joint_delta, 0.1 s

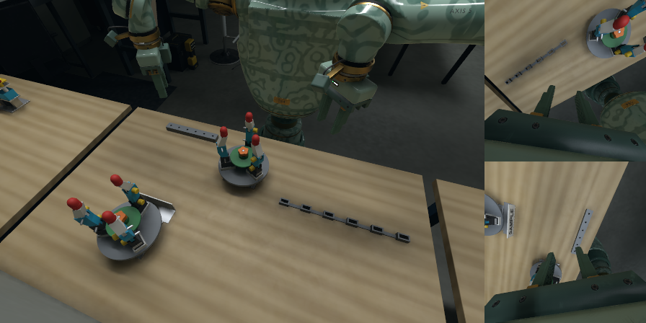R joints 130 65 -117 122 -109 105 -100, 387 -300 253, 0 0 -100, -86 -50 0, 40. L joints 115 42 -98 120 138 -106 65, 391 155 264, 1 -1 -100, -70 -71 0, 40. Torso joints 365. Base. Camera 825 109 615, -58 -23 -79, -35 94 -2

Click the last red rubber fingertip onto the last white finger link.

R500500499499499500499500 L497563490530496485474500
